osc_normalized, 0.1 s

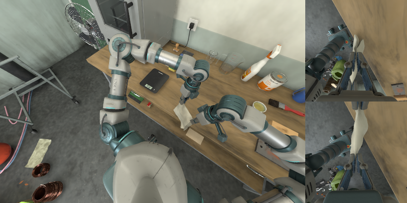R 335 -16 1078, -3 18 -98, 91 -39 -10, 3. L 394 92 1074, -11 -2 -99, 90 -42 -9, 4. Base. Camera 82 42 1589, 34 31 -89, 66 -75 0

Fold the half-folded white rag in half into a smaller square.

[-0.063, 0.019, 0.004, 0.000, -0.004, 0.076, 1.00, -0.096, 0.037, 0.003, 0.002, -0.002, 0.072, 1.00, 0.000, 0.000, 0.000]
